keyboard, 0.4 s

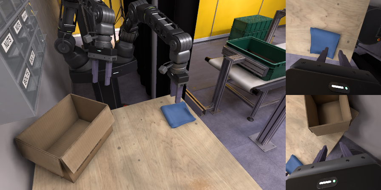R -194 419 633, -15 92 -36, -93 -1 36, 50. L 137 520 635, 1 100 -1, -29 1 96, 41. Camera 592, -2 62 78, 100 3 0

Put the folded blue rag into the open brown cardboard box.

R> d21 r13 s61 k19 e1 j7
